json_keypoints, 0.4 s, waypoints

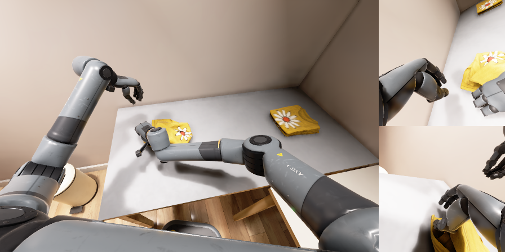R 509 280 806, 20 21 -96, 66 69 29, 43, tips 17 18 123, 26 78 125, 6 78 125, -15 78 121. L 608 309 968, 0 -1 -100, -83 55 -1, 12, tips 17 -33 123, 25 -62 125, 6 -61 125, -14 -62 121. Base. Camera 126 8 1407, 62 7 -78, 11 -99 0
{"right": {"points": [485.0, 254.6, 920.4, 488.8, 257.8, 796.5, 529.9, 301.3, 814.7], "thumb": [16.7, 18.4, 123.2], "index": [26.3, 77.5, 124.7], "middle": [5.6, 77.5, 124.5], "ring": [-15.3, 77.5, 121.2]}, "left": {"points": [607.6, 310.9, 1088.2, 594.3, 318.3, 968.1, 621.3, 300.4, 968.3], "thumb": [17.2, -32.6, 123.5], "index": [24.8, -61.5, 124.7], "middle": [5.6, -61.4, 125.0], "ring": [-13.9, -61.8, 120.6]}, "base": [0.0, 0.0, 0.000]}

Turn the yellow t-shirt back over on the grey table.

{"right": {"points": [473.2, 250.5, 918.7, 476.0, 253.4, 794.4, 520.8, 297.1, 813.7], "thumb": [16.7, 15.3, 124.2], "index": [26.6, 76.9, 124.7], "middle": [5.6, 77.4, 124.5], "ring": [-15.5, 77.3, 121.1]}, "left": {"points": [607.8, 311.0, 1088.2, 594.4, 318.5, 968.1, 621.5, 300.5, 968.3], "thumb": [17.2, -32.2, 123.6], "index": [24.7, -61.2, 124.2], "middle": [5.6, -61.4, 124.3], "ring": [-14.1, -62.4, 120.7]}}
